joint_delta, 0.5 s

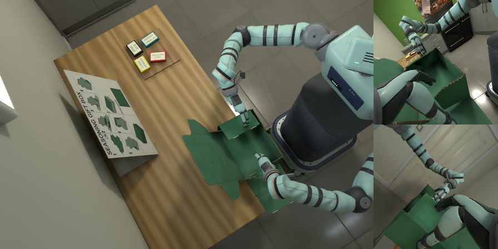R joints 68 58 -27 98 134 -84 -11, 537 -127 977, 4 30 -95, 12 95 30, 75, tips 13 -4 105, 18 83 106, 4 83 106. L joints 83 45 -43 77 141 -103 -1, 554 83 938, -24 -5 -97, -7 100 -3, 81, tips 12 10 103, 18 -88 105, 3 -89 105. Torso joints 152. Base. Camera 869 200 2190, -10 -33 -94, -86 51 -9

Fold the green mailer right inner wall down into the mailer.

R501500498499499499501499t500501500i500500500m500499500 L573516526548396586579500t500500500i500499500m500500500 B500500500
